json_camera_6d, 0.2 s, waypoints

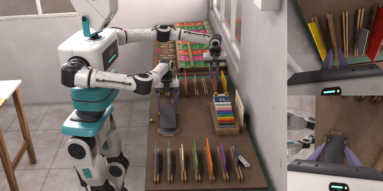R 131 72 1995, 7 88 46, 100 -4 -7, 79. L 428 -120 2243, 8 74 67, -100 4 8, 22. Base. Camera 1039, -7 -89 -46
{"right": {"position": [0.131, 0.072, 1.995], "rotation": [0.043, -0.465, 0.884, 0.997, -0.041, -0.070], "gripper": 0.079}, "left": {"position": [0.428, -0.120, 2.243], "rotation": [-0.026, 0.675, -0.738, -0.996, 0.044, 0.075], "gripper": 0.022}, "base": [0.000, 0.000, 0.000]}

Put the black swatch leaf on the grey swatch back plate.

{"right": {"position": [0.132, 0.087, 2.003], "rotation": [0.044, -0.465, 0.884, 0.997, -0.042, -0.072], "gripper": 0.069}, "left": {"position": [0.428, -0.120, 2.243], "rotation": [-0.026, 0.674, -0.738, -0.996, 0.044, 0.075], "gripper": 0.022}, "base": [0.000, 0.000, 0.000]}
